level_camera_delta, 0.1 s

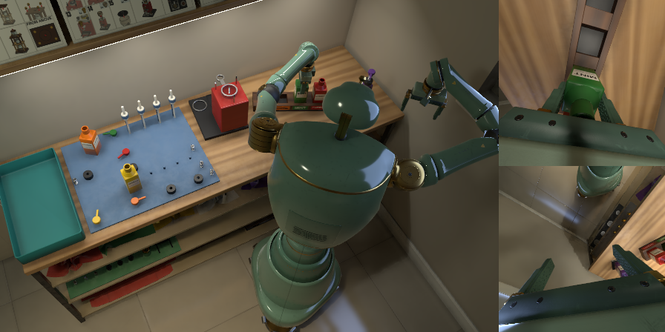R 684 1266 1099, 0 100 0, -95 0 32, 110. L 302 1524 1458, 0 100 1, -5 -1 100, 55. Base. Camera 2451, 3 83 55, 100 -4 0

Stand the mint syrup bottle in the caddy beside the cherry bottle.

R500500500 L500510501499500500490 B500500500
